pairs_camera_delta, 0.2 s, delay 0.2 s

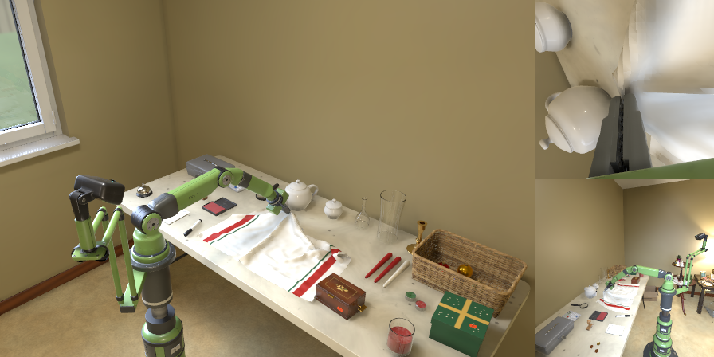R 98 157 2083, 47 47 75, -51 84 -20, 2. Camera 1153, 0 -89 -45

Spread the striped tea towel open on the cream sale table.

position x=+50 y=+36 z=-29 rotation rx=-0.2 ry=+4.1 rz=+5.0 grip=-2
